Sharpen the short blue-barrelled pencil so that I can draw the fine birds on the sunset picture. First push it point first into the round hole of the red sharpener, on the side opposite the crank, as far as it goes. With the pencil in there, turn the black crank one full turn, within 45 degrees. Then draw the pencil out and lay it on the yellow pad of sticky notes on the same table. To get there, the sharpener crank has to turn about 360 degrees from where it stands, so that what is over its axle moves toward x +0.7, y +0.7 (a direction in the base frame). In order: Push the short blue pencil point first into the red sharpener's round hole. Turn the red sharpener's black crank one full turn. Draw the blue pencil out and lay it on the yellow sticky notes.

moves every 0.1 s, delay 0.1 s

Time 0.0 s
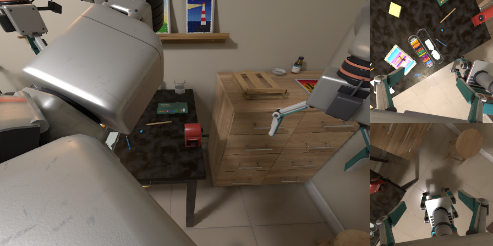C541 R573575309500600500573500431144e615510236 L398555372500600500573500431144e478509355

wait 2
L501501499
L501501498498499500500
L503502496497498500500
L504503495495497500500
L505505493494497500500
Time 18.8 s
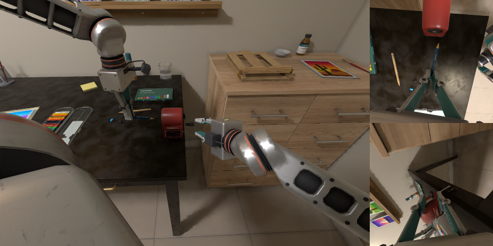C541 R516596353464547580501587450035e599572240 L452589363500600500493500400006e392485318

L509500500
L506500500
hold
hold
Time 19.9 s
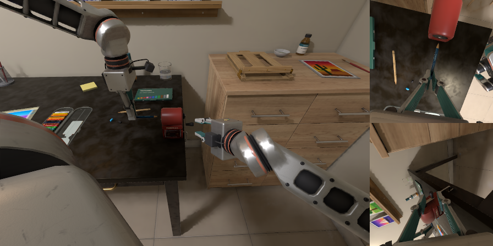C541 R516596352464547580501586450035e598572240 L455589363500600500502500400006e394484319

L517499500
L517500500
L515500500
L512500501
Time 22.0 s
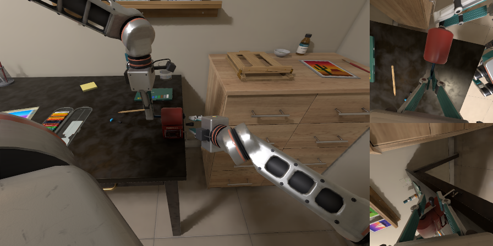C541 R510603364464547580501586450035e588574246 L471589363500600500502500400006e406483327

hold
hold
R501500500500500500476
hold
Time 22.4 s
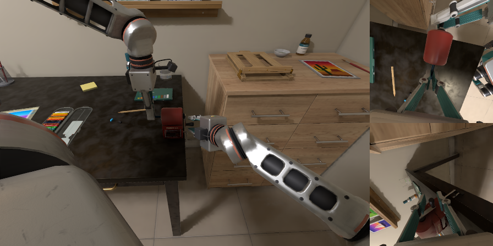C541 R510603365464547580501586450035e586574247 L472589363500600500502500400006e407483328

hold
hold
hold
hold
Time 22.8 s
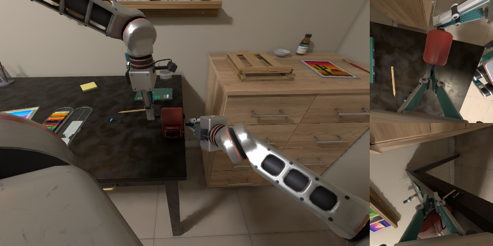C541 R510603365464547580501587450014e586574247 L472589363500600500502500400006e407483328

R501499494
R501496487
R501491478
R501485473
R501478473
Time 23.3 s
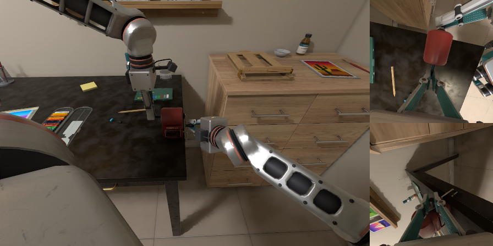C541 R510602361464548580502586449015e590574245 L472589363500600500502500400006e407483328

R501473477
R501469483
R501467489
R500468496
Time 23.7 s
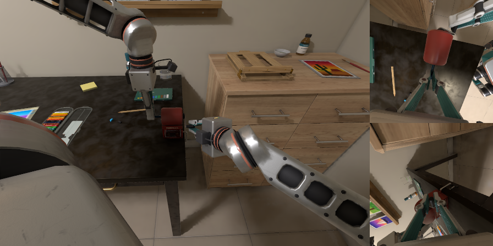C541 R510596354464548580502586449015e594572243 L472589363500600500502500400006e407483328

R500469503
R500472511501500501506
R499474517
R499481524
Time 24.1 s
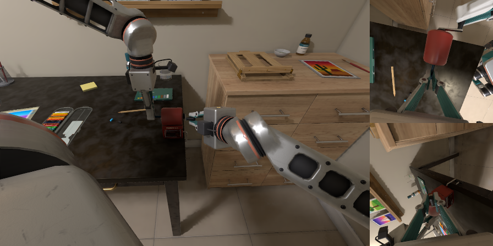C541 R510586354464548580502586449015e595566245 L472589363500600500502500400006e407483328

R499488528
R499497531
R499505533
R499513532
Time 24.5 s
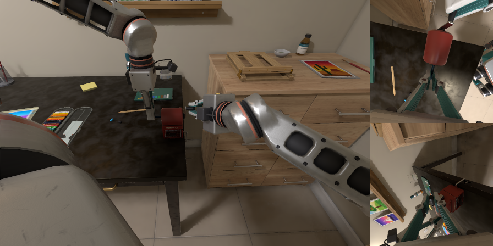C541 R510582363463547580501586449015e589562249 L472589363500600500502500400006e407483328

R500520529
R500527524
R500532519
R500536511
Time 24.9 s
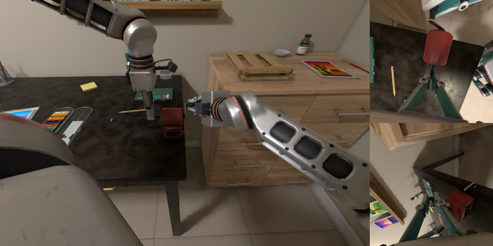C541 R510585372463546580501587450015e584563252 L472589363500600500502500400006e407483328

R501536503
R501533494
R501529488
R501525481
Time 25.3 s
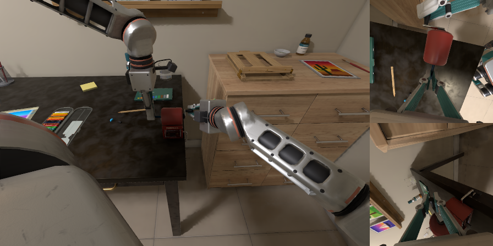C541 R509595374463547581501587450015e580568252 L472589363500600500502500400006e407483328

R501521476
R501514476
R501509478
R501505485
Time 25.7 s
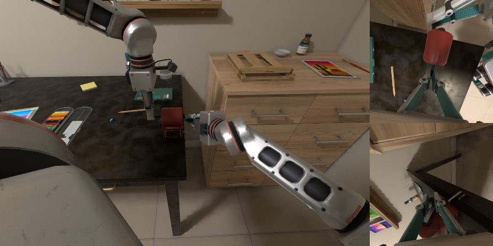C541 R510602368464547581501587450015e584574248 L472589363500600500502500400006e407483328

hold
hold
hold
hold
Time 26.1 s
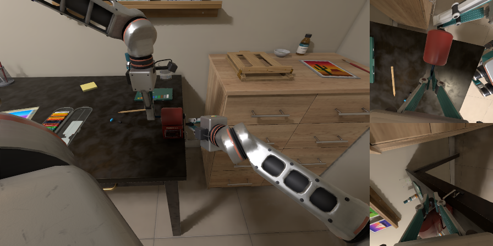C541 R510603365464547580501587450015e586576246 L472589363500600500502500400006e407483328

hold
R500501500500500500520 L495500500
L487500500
R501501499 L475500499
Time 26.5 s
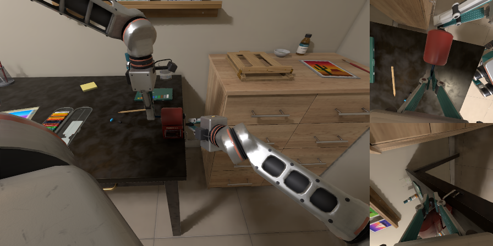C541 R510603365463547580501587450015e586576246 L471589363500600500502500400006e407483328

R501499497 L464500499
R505493490 L457499498
R509488481 L451500501500499501500
R514482471 L447500512502498501500
